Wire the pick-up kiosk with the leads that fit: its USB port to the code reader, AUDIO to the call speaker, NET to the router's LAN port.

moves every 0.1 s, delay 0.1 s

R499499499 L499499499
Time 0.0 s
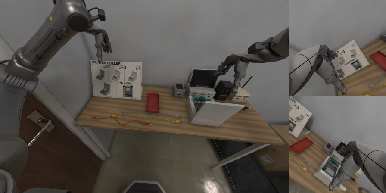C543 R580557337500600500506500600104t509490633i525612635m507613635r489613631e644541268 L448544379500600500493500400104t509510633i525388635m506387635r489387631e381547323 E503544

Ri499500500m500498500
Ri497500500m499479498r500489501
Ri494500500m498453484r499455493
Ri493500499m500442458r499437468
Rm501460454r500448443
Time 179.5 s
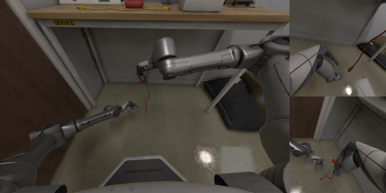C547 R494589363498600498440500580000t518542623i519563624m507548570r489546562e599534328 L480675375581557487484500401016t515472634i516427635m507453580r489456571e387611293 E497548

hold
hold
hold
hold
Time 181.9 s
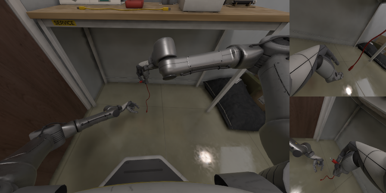C547 R494589363498600498440500580000t518542623i519563624m507548570r489546562e599534328 L480675375581557487484500401016t515472634i516427635m507453580r489456571e387611293 E497548

hold
hold
hold
hold
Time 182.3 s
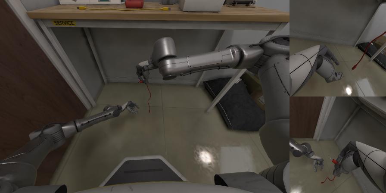C547 R494589363498600498440500580000t518542623i519563624m507548570r489546562e599534328 L480675375581557487484500401016t515472634i516427635m507453580r489456571e387611293 E497548

hold
hold
hold
hold
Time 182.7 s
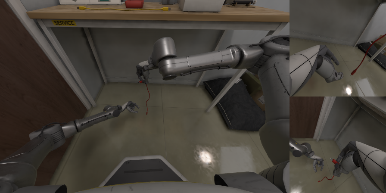C547 R494589363498600498440500580000t518542623i519563624m507548570r489546562e599534328 L480675375581557487484500401016t515472634i516427635m507453580r489456571e387611293 E497548

hold
hold
hold
hold
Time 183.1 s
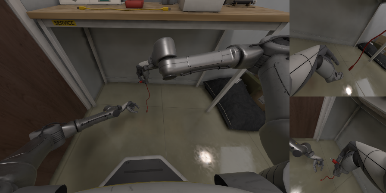C547 R494589363498600498440500580000t518542623i519563624m507548570r489546562e599534328 L480675375581557487484500401016t515472634i516427635m507453580r489456571e387611293 E497548

hold
hold
hold
hold
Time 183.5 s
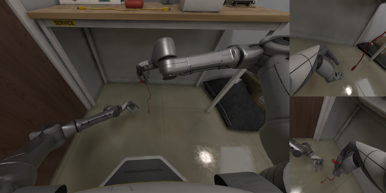C547 R494589363498600498440500580000t518542623i519563624m507548570r489546562e599534328 L480675375581557487484500401016t515472634i516427635m507453580r489456571e387611293 E497548

hold
hold
hold
hold
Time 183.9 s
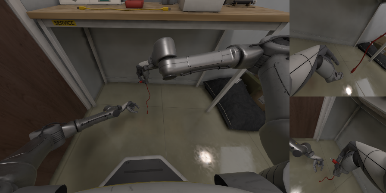C547 R494589363498600498440500580000t518542623i519563624m507548570r489546562e599534328 L480675375581557487484500401016t515472634i516427635m507453580r489456571e387611293 E497548

hold
hold
hold
hold
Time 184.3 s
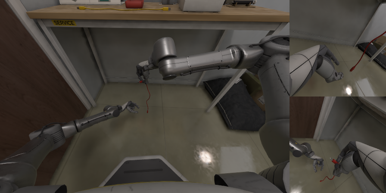C547 R494589363498600498440500580000t518542623i519563624m507548570r489546562e599534328 L480675375581557487484500401016t515472634i516427635m507453580r489456571e387611293 E497548

hold
hold
hold
hold
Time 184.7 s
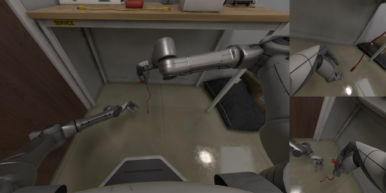C547 R494589363498600498440500580000t518542623i519563624m507548570r489546562e599534328 L480675375581557487484500401016t515472634i516427635m507453580r489456571e387611293 E497548

hold
hold
hold
L500499499
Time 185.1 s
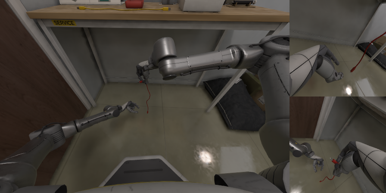C547 R494589363498600498440500580000t518542623i519563624m507548570r489546562e599534328 L480675375581557487484500401016t515472634i516427635m507453580r489456571e387611293 E497548

R500502499e499501500 L500502499e501506499
R500507499e499506500 L500507500e502511499
R500513500e499514500 L501513500e501516500
R500518500e499520500 L500517500e501519501
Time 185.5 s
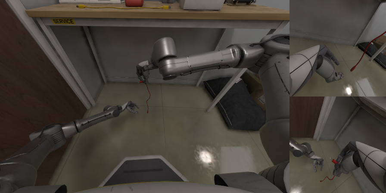C547 R494589363498600498440500580000t518542623i519563624m507548570r489546562e598533328 L480675375581557487484500401016t515472634i516427635m507453580r489456571e388611292 E497548

R500523499e500525501 L500523499e502521501
R500525499e500526501 L500525499e503520503
R500523499e499524501 L501523499e502520503
R500521500e500522500 L500520500e501521501
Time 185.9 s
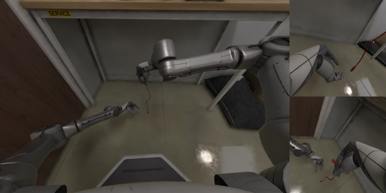C547 R494590363498600498440500580000t518542623i519563624m507548570r489546562e598535328 L480677375581557487484500401016t515472634i516427635m507453580r489456571e388611293 E497548

R500520500e500522500 L500519500e501521500
R501520500e500522500 L500520499e501521501
R500519499e500522500 L500519499e500521500
R500519499t500506497e499522500 L500519500e501521500
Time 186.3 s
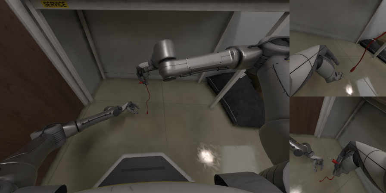C547 R494590363498600498440500580000t518542623i519563624m507548570r489546562e599535328 L480677375581557487484500401016t515472634i516427635m507453580r489456571e388611293 E497548

R500518499e499520500 L500518500e501521500
R500519499e500521500 L501519500e501521500
R500520499e499522500 L500519499e500521500
R500521500e499523500 L500520499e501521501
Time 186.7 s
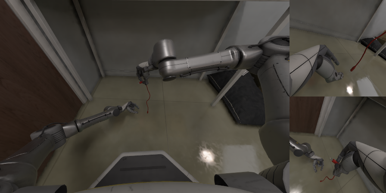C547 R494590363498600498440500580000t518542622i519563624m507548570r489546562e598535328 L480676375581557487484500401016t515472634i516427635m507453580r489456571e388611293 E497548

R500520500e500521500 L500520500e501521501
R500520500e500522500 L501520500e501522501
R501521499e500523500 L501520499e501523500
R500520499e500522500 L500520499e501522500
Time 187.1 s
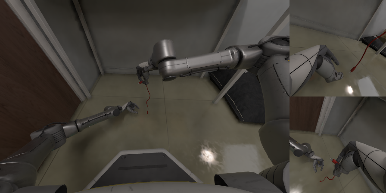C547 R494590363498600498440500580000t518542622i519563624m507548570r489546562e599535328 L480676375581557487484500401016t515472634i516427635m507453580r489456571e388611293 E497548

R500517500e499519500 L500517500e500521499
R500512500e499515500 L500512500e498520498
R500505499 L500505500
R500500499
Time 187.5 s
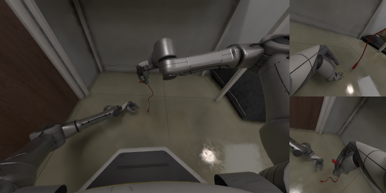C547 R494588364498600498440500580000t518542622i519563624m507548570r489546562e598533328 L480675375581557486484500401016t515472634i516427635m507453580r489456571e388610293 E497548

hold
hold
hold
hold
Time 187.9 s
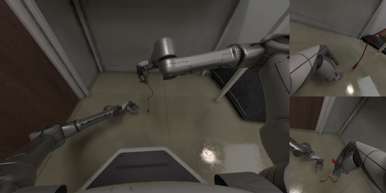C547 R494589363498600498440500580000t518542622i519563624m507548570r489546562e599533328 L480675375581557487484500401016t515472634i516427635m507453580r489456571e387611293 E497548

hold
hold
hold
L506496500499500501500t500499500i500501500
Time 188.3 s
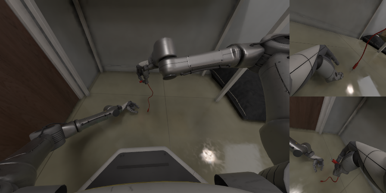C547 R494589363498600498440500580000t518542622i519563624m507548570r489546562e598533328 L480675375581557487484500401016t515472634i516427635m507453580r489456571e387611293 E497548

L511493500498500503500t500497499i500503499
L517492500496500504500t501492498i501508498m500500498r500500498e512510498
L521492501495500505500t500499500i500501500m500499500r500501500
L524493502496500505500t500496499i500504499m500500499r500500499
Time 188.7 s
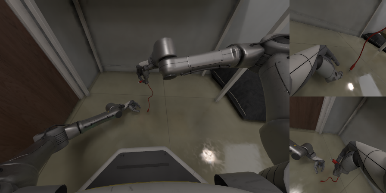C547 R494589363498600498440500580000t518542622i519563624m507548570r489546562e598533328 L486672375578561483484494402009t516467633i517432634m507453579r489456570e392615292 E497548

L523495501497500504500t500492498i501508498m500500497r500500497
L522497500497500503500t499503501i499498501m500500501r500500501
L522498500498500503500i499494502
L517499500499500502500t499507502
